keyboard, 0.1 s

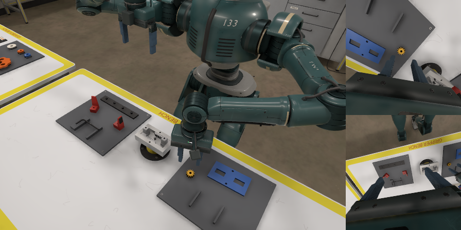R -103 350 713, 0 100 0, 80 0 -59, 110. L 66 577 420, 0 100 0, -97 0 24, 44. Base. Camera 1459, 2 68 73, 100 -3 0

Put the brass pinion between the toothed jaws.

L> d3 f10 s2
